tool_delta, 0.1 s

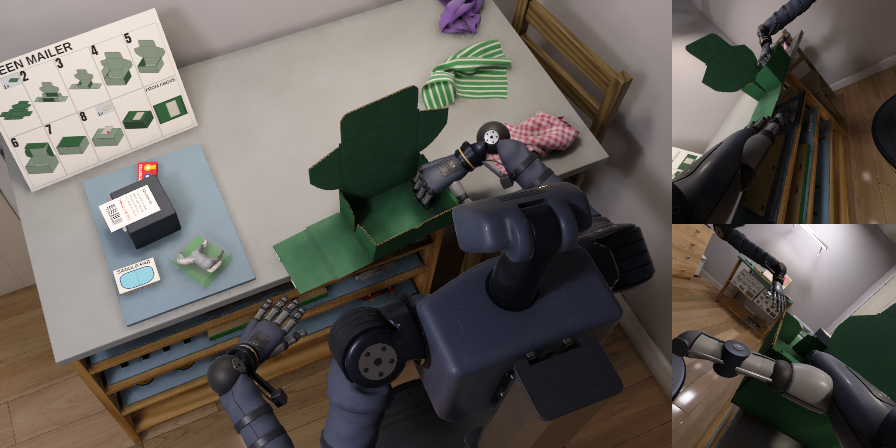R 207 1496 946, -31 94 -13, -83 -34 -44, 17, tips 122 1 32, 20 37 110, 7 28 99, -7 31 101, -27 40 96. L -131 1513 604, -1 98 21, -54 17 -83, 29, tips 55 -104 75, 26 -144 97, 5 -153 102, -18 -145 97, -40 -123 85. Base. Camera 2307, 0 86 52, 100 0 0

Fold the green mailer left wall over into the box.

R505495515498503502499t500500500i500500500m500499499r500500499l504499499 L500500504500500500501i500500500m500500500r500500500l500501500 B500500500
